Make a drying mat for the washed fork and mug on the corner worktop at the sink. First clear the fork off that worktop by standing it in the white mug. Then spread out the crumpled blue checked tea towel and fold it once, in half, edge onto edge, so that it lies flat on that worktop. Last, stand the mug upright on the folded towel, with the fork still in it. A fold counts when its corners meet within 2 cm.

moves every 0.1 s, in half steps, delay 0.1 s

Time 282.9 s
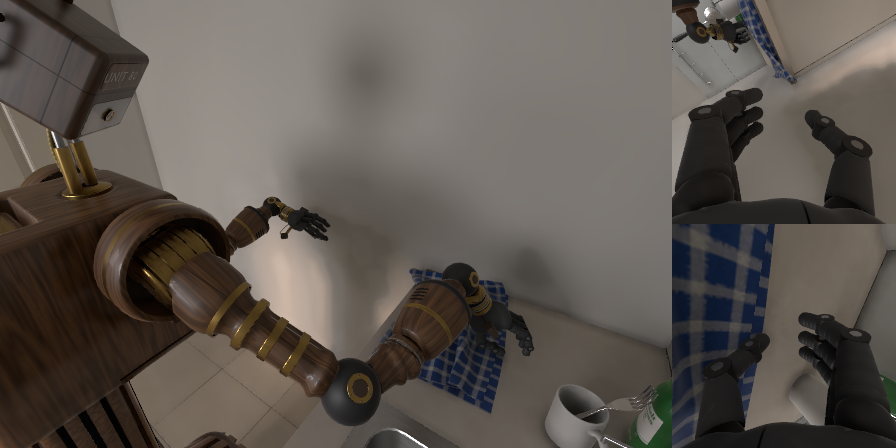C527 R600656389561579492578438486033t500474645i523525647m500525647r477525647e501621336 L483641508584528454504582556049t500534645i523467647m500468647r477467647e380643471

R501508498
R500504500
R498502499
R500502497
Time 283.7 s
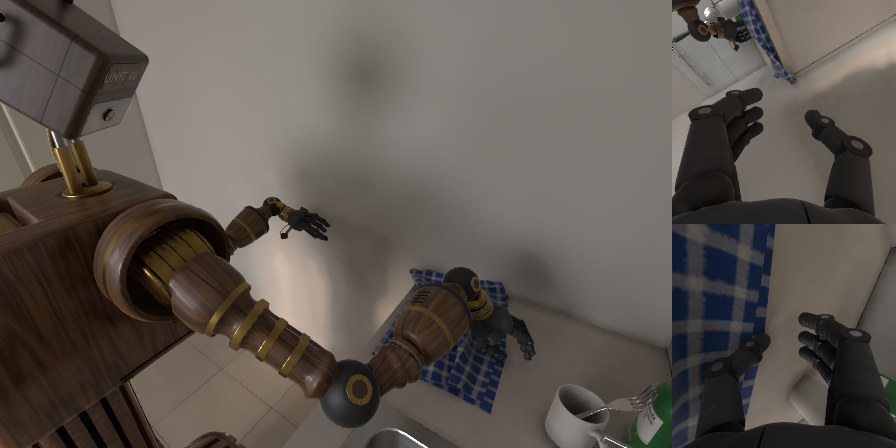C527 R601657387561579492578439486032t500475645i523525647m500525647r477525647e501620335 L483641508584528454504582556049t500534645i523467647m500468647r477467647e380643471

R507500473t500497501
R507502473
R508500471
R508502471
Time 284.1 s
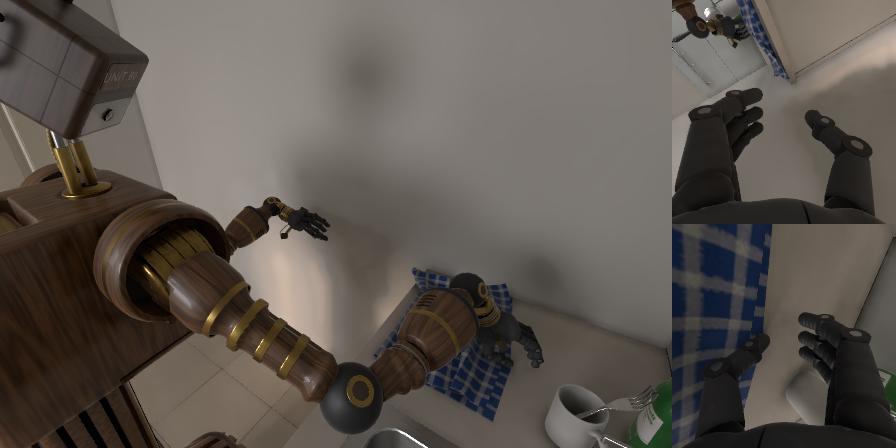C527 R602657381561579492577438486033t500474645i523525647m500525647r477525647e502615330 L483641508584528454504582556049t500534645i523467647m500468647r477467647e380643471

R510502470
R507502470
R507502473t500497501
R508502476
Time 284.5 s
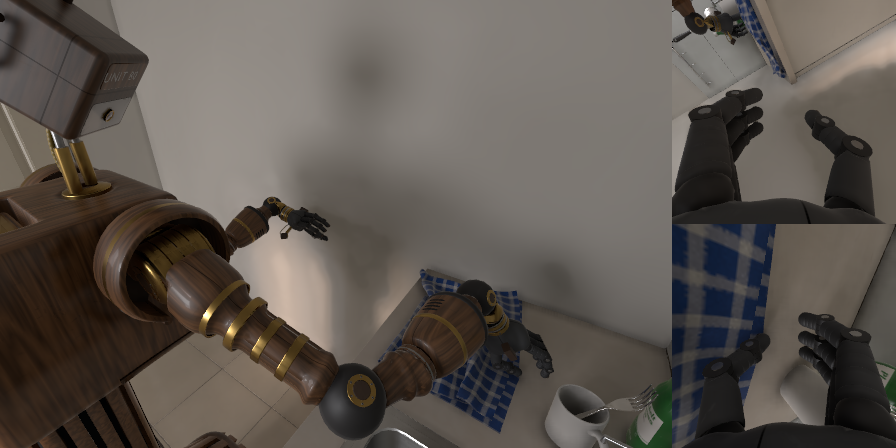C527 R604657375561579492577438486032t500474645i523525647m500525647r477525647e502610325 L483641508584528454504582556049t500534645i523467647m500468647r477467647e380643471

R507502480
R503502485t500496501
R501502491
hold
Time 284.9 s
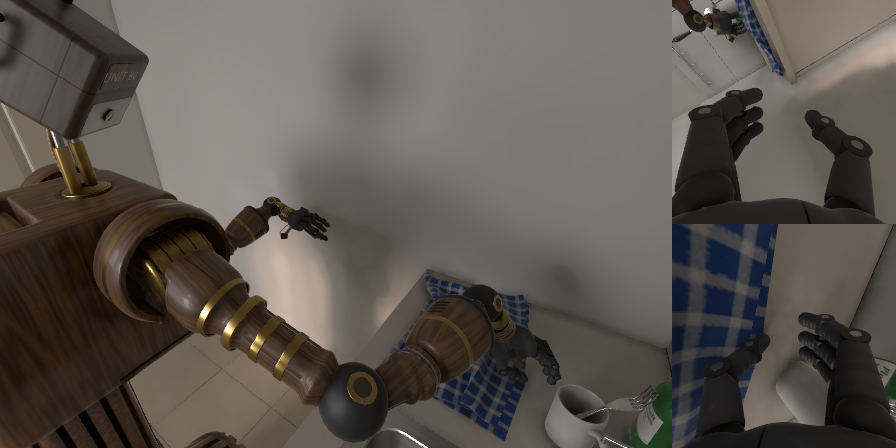C527 R605657372561579492578438486033t500474645i523525647m500525647r477525647e502607323 L483641508584528454504582556049t500534645i523467647m500468647r477467647e380643471

R501502498
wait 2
R500496500500502500500
R499488502500506500500
R492474507498508499500t500497500
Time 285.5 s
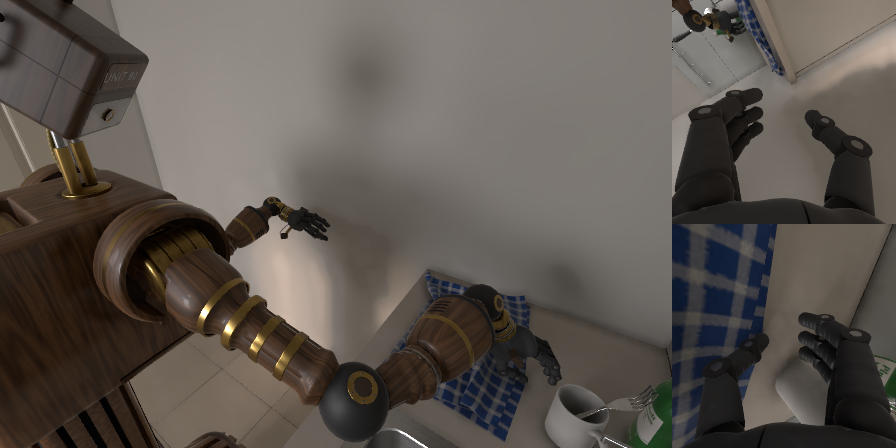C527 R605656372561579491577439484035t500472646i523525647m500525647r477525647e502607323 L484641508584528454504582557049t500534645i523467647m500468647r477467647e380643471

R482462511498512499500t500501500
R469454519500518500500t500502499
R456454527500522500500
R438466534498518499500
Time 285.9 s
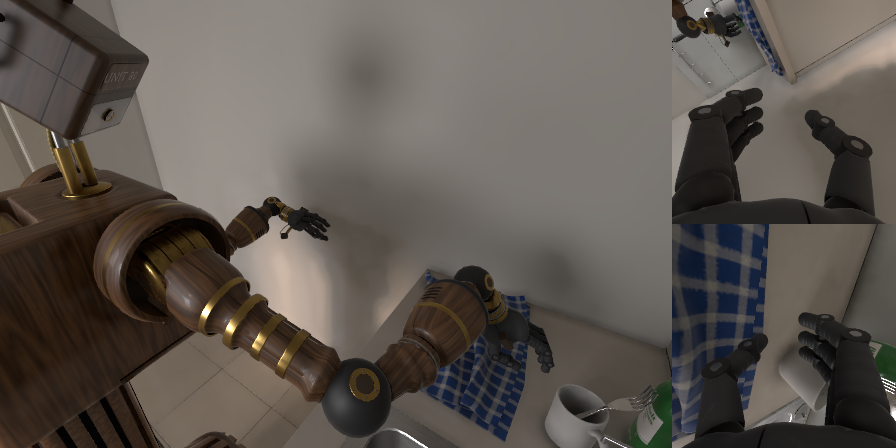C527 R598647376559579483574438475034t500472645i523525647m500525647r477525647e503607325 L483641508584528454504582557049t500534645i523467647m500468647r477467647e380643471

R423478538500514497500t500501500
R414488536500512497500
R412496535498508499500
R412508532
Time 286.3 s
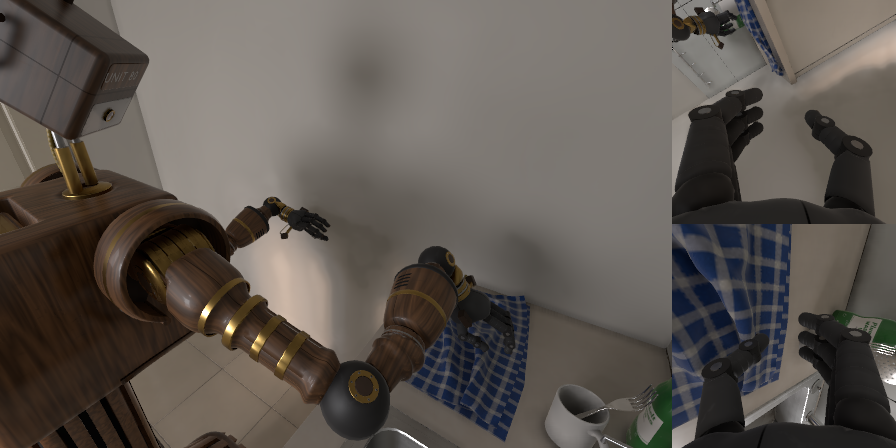C527 R580644384560577477570436469034t500473645i523525647m500525647r477525647e502608324 L483641508584528454504582557049t500534645i523467647m500468647r477467647e380643471

R414520529
R422528525502498501500
R433532520502496501500
R449532515499496502500
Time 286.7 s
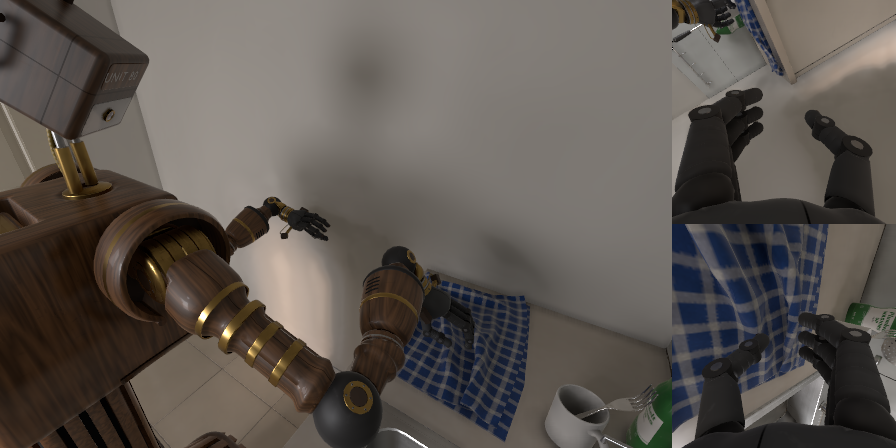C527 R563649390560577478571436469034t500473645i523525647m500525647r477525647e499613322 L483641508584528454504582556049t500534645i523467647m500468647r477467647e380643471

R465530511499496502500
R480524507
R489516505500498500500
R493512502
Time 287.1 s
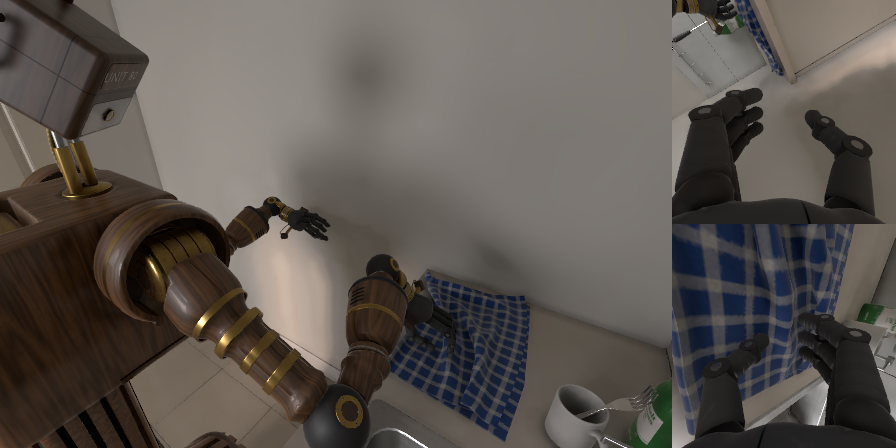C527 R557655392560577479572436471034t500473645i523525647m500525647r477525647e496619323 L484641508584528454504582557049t500534645i523467647m500468647r477467647e380643471

R494510501
R497508500
R499504502
R496502502500498500500
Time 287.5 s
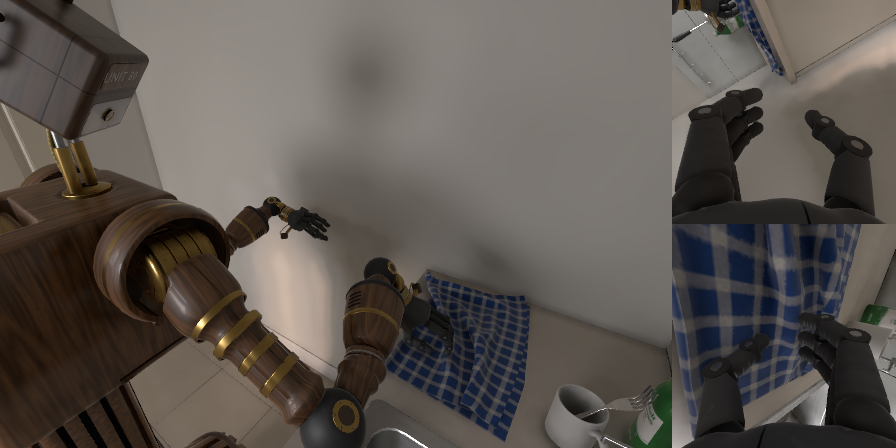C527 R557656392560577479572436471033t500473645i523525647m500525647r477525647e494622323 L483641508584528454504582557049t500534645i523467647m500468647r477467647e380643471

R492500504
R487498508500496500500
R482498514500494500500
R479500515500494500500
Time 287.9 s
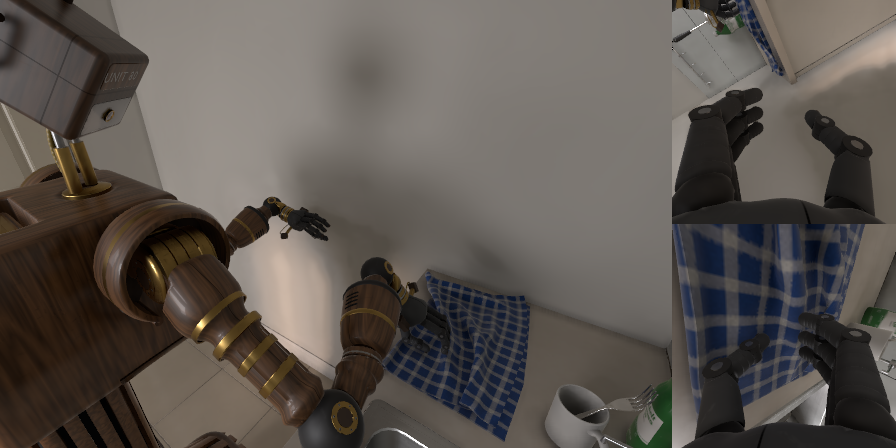C527 R554656394561577481573436474033t500474645i523525647m500525647r477525647e493623324 L483641508584528454504582557049t500534645i523467647m500468647r477467647e380643471

R481500513500496500500
R486500509500496500500
R491500506
R495500504
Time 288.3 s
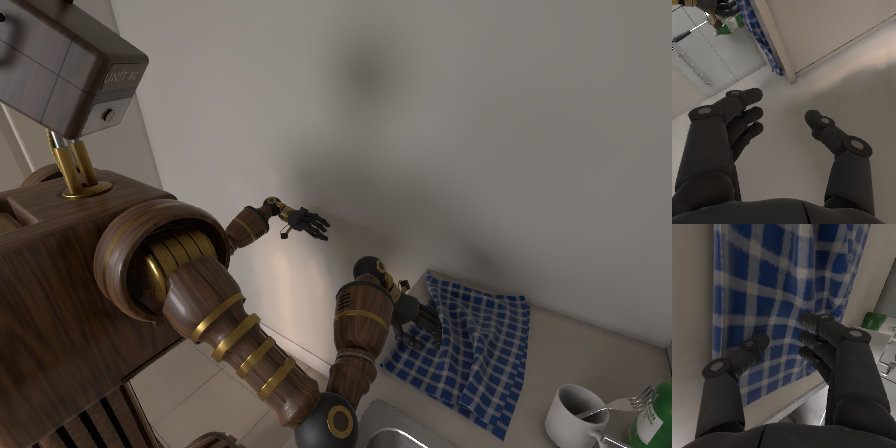C527 R551657396561577483573436476033t500474645i523525647m500525647r477525647e492626325 L483641508584528454504582556049t500534645i523467647m500468647r477467647e380643471

hold
hold
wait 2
R505496496
R511492491500502500500
